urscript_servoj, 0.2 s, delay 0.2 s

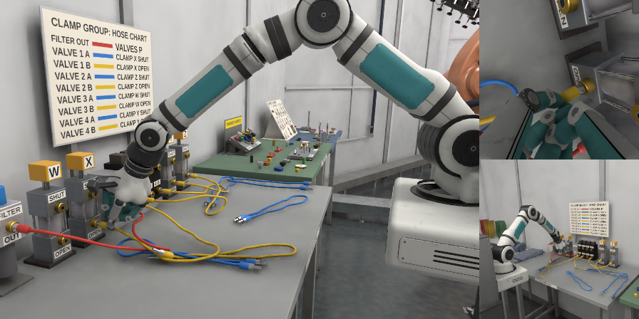R joints -17 44 85 -11 23 91, 764 199 60, 48 7 -88, 39 -91 14, 12, tips 0 -7 145, -20 7 93, 16 21 147, 4 8 143, 12 4 124. Torso joints 670. Base. Camera 159 806 393, 40 -89 -22, -91 -41 1
servoj([-0.2997, 0.7616, 1.4908, -0.1952, 0.3979, 1.5858])
rq_move(236)
set_thumb([0.000, -0.007, 0.145])
set_index([-0.020, 0.007, 0.093])
set_middle([0.016, 0.021, 0.147])
set_ring([0.004, 0.008, 0.143])
set_little([0.012, 0.004, 0.124])
set_torso([0.670])
set_base([0.000, 0.000, 0.0000])

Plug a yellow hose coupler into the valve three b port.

servoj([-0.2988, 0.7623, 1.4925, -0.1952, 0.3946, 1.5849])
rq_move(220)
set_thumb([0.000, -0.013, 0.145])
set_index([-0.020, 0.007, 0.094])
set_middle([0.015, 0.021, 0.147])
set_ring([-0.008, 0.015, 0.147])
set_little([0.013, 0.004, 0.124])
set_base([0.000, 0.000, -0.0002])
